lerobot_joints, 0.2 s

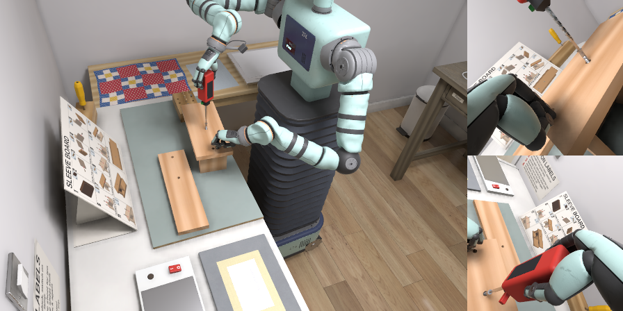R joints 89 37 -66 113 91 -102 103, 427 24 1180, 2 -3 -100, 93 38 1, 35, tips 12 13 104, 16 60 105, 3 61 105. L joints 8 32 -19 121 54 -63 21, 426 138 989, 24 -27 -93, -79 50 -35, 0, tips 18 -37 68, 14 -41 105, 5 -37 62. Torso joints 368. Base. Camera 800 982 1867, -33 -63 -70, -91 41 5
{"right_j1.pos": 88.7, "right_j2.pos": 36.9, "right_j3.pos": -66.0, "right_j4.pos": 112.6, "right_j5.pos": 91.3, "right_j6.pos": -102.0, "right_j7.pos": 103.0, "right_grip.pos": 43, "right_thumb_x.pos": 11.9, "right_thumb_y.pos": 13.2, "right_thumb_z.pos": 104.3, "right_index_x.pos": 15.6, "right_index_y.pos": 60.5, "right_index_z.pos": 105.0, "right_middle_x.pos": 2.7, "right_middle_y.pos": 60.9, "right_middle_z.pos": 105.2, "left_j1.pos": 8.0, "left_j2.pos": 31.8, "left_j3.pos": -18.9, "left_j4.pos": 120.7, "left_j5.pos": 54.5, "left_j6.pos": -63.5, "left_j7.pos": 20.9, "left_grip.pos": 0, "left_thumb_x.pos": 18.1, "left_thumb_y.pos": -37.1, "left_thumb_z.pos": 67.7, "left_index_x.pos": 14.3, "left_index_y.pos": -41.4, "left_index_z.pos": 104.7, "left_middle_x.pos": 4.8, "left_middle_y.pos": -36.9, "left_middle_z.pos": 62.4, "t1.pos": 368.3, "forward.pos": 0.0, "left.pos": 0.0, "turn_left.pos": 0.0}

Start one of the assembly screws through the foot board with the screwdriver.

{"right_j1.pos": 88.2, "right_j2.pos": 36.7, "right_j3.pos": -66.5, "right_j4.pos": 112.5, "right_j5.pos": 90.6, "right_j6.pos": -101.9, "right_j7.pos": 103.2, "right_grip.pos": 25, "right_thumb_x.pos": 21.0, "right_thumb_y.pos": 63.2, "right_thumb_z.pos": 78.3, "right_index_x.pos": 17.3, "right_index_y.pos": 27.5, "right_index_z.pos": 90.1, "right_middle_x.pos": 4.0, "right_middle_y.pos": 40.2, "right_middle_z.pos": 96.6, "left_j1.pos": 8.1, "left_j2.pos": 31.4, "left_j3.pos": -19.4, "left_j4.pos": 119.7, "left_j5.pos": 54.2, "left_j6.pos": -63.2, "left_j7.pos": 20.5, "left_grip.pos": 0, "left_thumb_x.pos": 18.0, "left_thumb_y.pos": -37.2, "left_thumb_z.pos": 67.7, "left_index_x.pos": 13.3, "left_index_y.pos": -45.4, "left_index_z.pos": 105.7, "left_middle_x.pos": 4.9, "left_middle_y.pos": -36.9, "left_middle_z.pos": 62.3, "t1.pos": 367.7, "forward.pos": 0.0, "left.pos": 0.0, "turn_left.pos": 0.0}
